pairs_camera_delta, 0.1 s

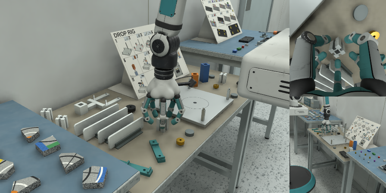R 59 73 853, 0 91 43, -64 33 -70, 62, tips 0 -39 146, 36 -12 146, 23 32 147, -23 31 146, -37 -12 146. Base. Camera 471, 0 -91 -42

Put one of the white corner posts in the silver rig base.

position x=-1 y=+7 z=+5 rotation rx=+0.1 ry=-0.1 rz=+0.1 grip=-1 index index_x=+0 index_y=+0 index_z=+0 middle middle_x=+0 middle_y=-1 middle_z=+0 ring ring_x=-1 ring_y=+0 ring_z=+0 little little_x=+0 little_y=+0 little_z=+0 | base forward=+0 left=+0 turn_left=+0.0
